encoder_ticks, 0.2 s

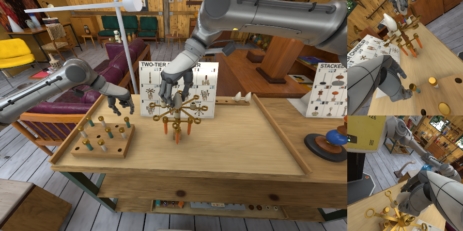R joints 101 51 -70 108 136 -66 -44, 498 9 1075, 0 0 -100, -50 87 0, 26, tips 15 29 134, 26 72 135, 7 70 135, -12 47 60. L joints 49 68 -34 116 101 -71 -22, 582 246 938, 0 0 -100, -26 97 0, 21, tips 14 -25 135, 16 -78 136, 7 -47 80, -11 -44 71. Torso joints 629. Base. Camera 139 5 1334, 74 3 -68, 4 -100 0
3201,2627,1252,3277,3596,1292,1547,26,15,29,134,26,72,135,7,70,135,-12,47,60,2610,2826,1661,3366,3194,1236,1794,21,14,-25,135,16,-78,136,7,-47,80,-11,-44,71,629,0,0,2048

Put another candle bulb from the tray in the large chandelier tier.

3196,2627,1250,3281,3590,1297,1546,11,15,43,131,24,63,133,7,66,134,-12,47,60,2610,2826,1661,3366,3194,1236,1794,21,14,-25,135,16,-77,136,7,-47,79,-11,-44,71,629,0,0,2048
